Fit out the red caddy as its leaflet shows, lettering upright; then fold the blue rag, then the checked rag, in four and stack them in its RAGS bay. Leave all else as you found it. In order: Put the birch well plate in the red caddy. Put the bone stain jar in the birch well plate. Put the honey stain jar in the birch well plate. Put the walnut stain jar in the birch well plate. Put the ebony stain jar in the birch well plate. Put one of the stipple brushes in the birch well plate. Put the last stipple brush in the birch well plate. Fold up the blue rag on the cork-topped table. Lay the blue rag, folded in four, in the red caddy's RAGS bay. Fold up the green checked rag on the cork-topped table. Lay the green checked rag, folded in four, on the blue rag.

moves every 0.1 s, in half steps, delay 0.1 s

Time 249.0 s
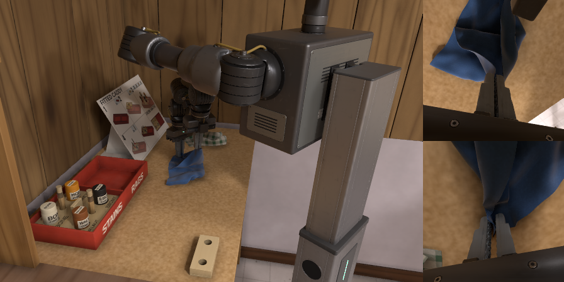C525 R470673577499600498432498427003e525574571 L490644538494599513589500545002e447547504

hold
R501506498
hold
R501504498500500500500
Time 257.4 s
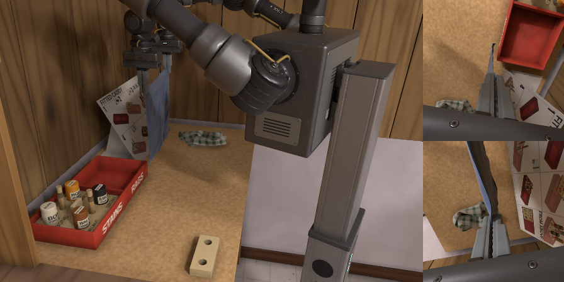C525 R458585585500600500401500517002e522509579 L447585518500600501402500517002e451500456

hold
hold
hold
hold
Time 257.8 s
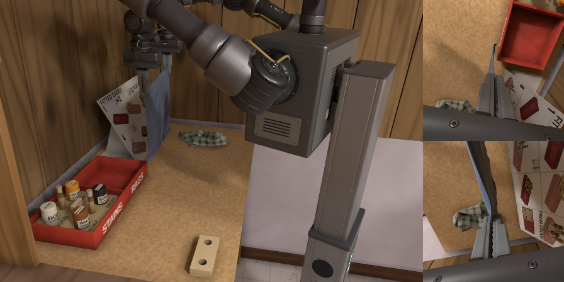C525 R458585585500600500401500517002e522509579 L447585518500600501402500517002e451500456

hold
hold
hold
hold
R504522501 L503522499
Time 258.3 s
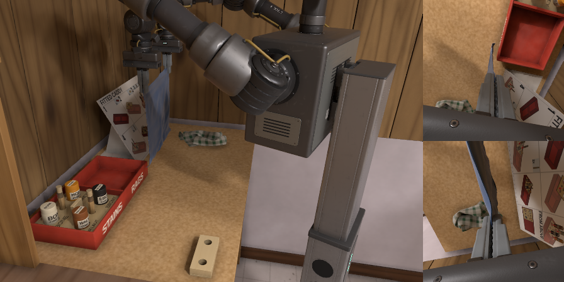C525 R458585585500600500401500517002e522509579 L447585518500600501402500517002e451500456

R507546503 L507546498
R509562505 L508562501
R509564505 L508566501
R521564501 L519566496497498501500
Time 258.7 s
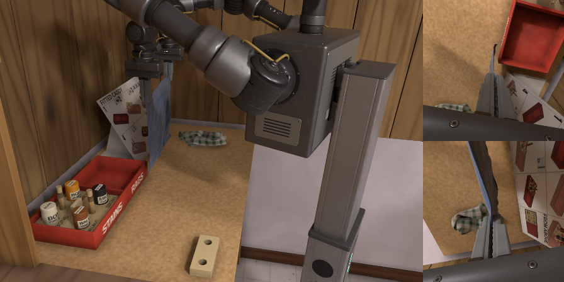C525 R460594585500600500401500517002e522513584 L449594518500600501402500517002e448505457

R536558496 L535560492
R558548494500500500500 L556550489e494522515
R574542492 L573542487e498516516
R581540488 L580542485e499518521
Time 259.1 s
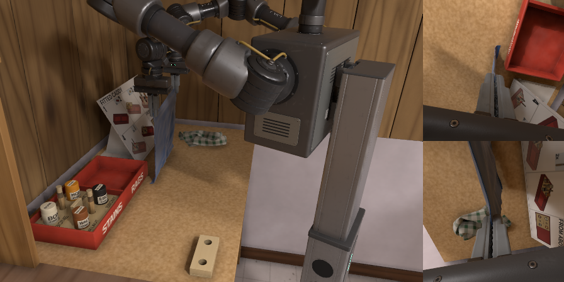C525 R468606584500600500401500517002e526519593 L456606516499600500401499517002e446511460

R580542487 L581544484e499524525
R575546488 L575548483e501528530
R573550489 L572552484e503532537
R573554489 L570554486e505534543
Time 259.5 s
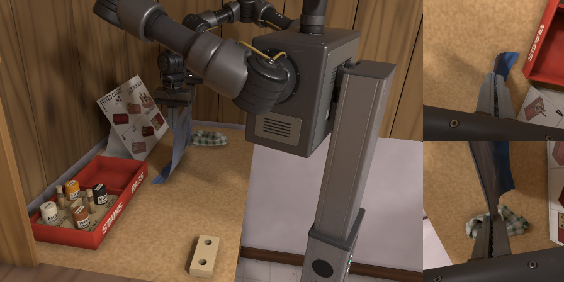C525 R484615581500600500401500517002e535522604 L473615514499600500401499517002e446516466

R573554489 L571554486e509538548
R572556491 L572556484e513542552
R570554490 L570556484e519546556
R573556489 L570558484e521546557
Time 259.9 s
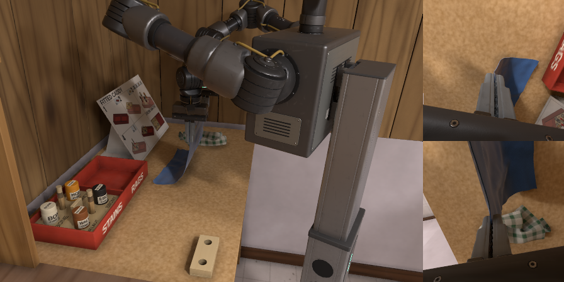C525 R498627579500600500401500517002e541528612 L487626511499600500401499517002e448524475

R570554490 L568556485
R559546492e515528516 L558548488
R545536494 L545536489
R527520497 L526520493
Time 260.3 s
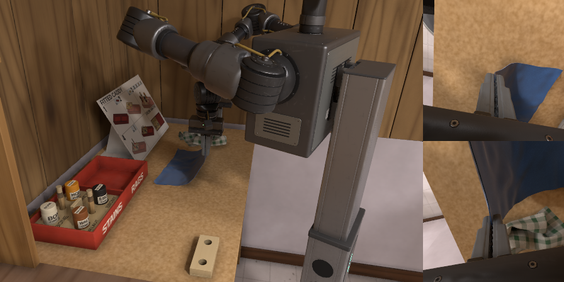C525 R511637577500600500401500517002e545536616 L500637509499600500401499517002e453533487

hold
hold
R500500500 L500500496
L501500496498500499500
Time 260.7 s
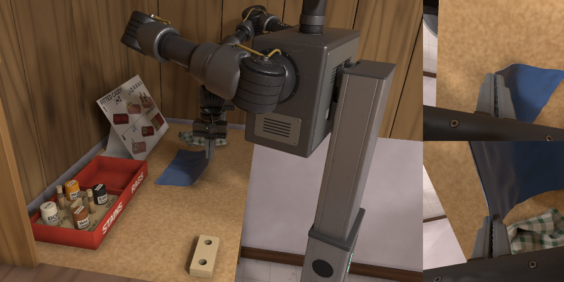C525 R513639577500600500402500517002e546537617 L502639509500600500401500517002e455536490

L501500498
hold
hold
hold
R478510507 L476512502500502500500
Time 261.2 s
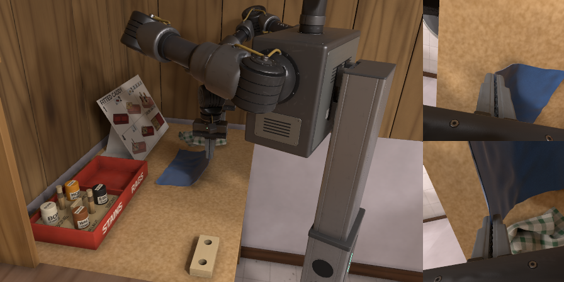C525 R513639577500600500402500517002e546537617 L502639509500600500401500517002e455536490

R457524512500502500500 L452524509500504500500
R439536515500506500500 L430534514498504499500
R431542519503506499500 L422538515498504499500
R431544519503506499500 L421542517500506500500
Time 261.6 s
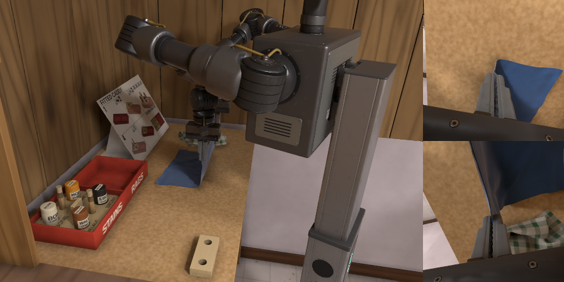C525 R506643578500600499402500519002e542541616 L494643511500600500402500519002e450540485

R433544520502506501500e459530472 L423544516e477526470
R435544518 L428544516499504502500e484528479
R438544517 L432544515e486526482
R441548516 L433548513e489532485
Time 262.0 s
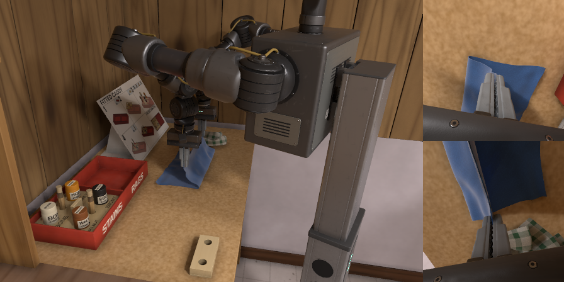C525 R492652582500600500403501523002e534548610 L479651515500600500403500523002e445545479

R441548516 L435550514
R442546512 L438552511
R446544512 L443550510e491556479
R457538512 L452542508e493548480
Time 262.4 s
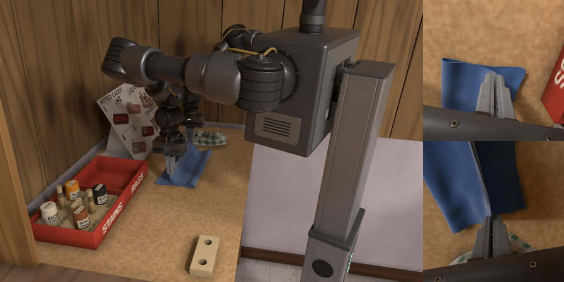C525 R480662585500600500403501523002e526556602 L466661518500600499403500523002e444553476

R464534510 L459536506e500534496
R471528508 L467530507
R478526507 L474528505e501528496
R485514505 L484516503
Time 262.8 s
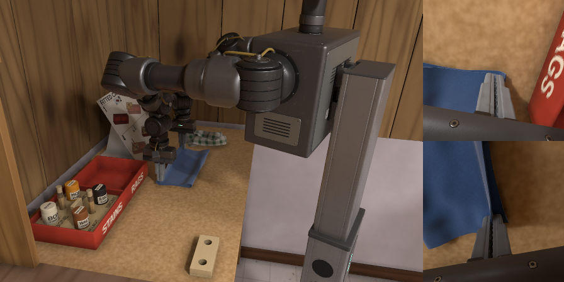C525 R472669586500600500403501523002e521563596 L457669519500600499403500523002e443561475

R495506502500500500523 L493508497500500500523
hold
hold
L500502500
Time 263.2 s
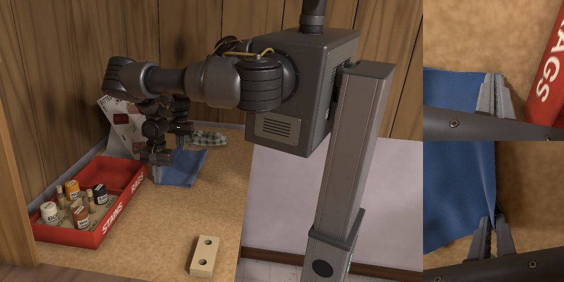C525 R471671587500600500403500523016e520565594 L455671520500600500403500523004e443563474

hold
hold
R498496499 L499496502
R491484501 L493484502
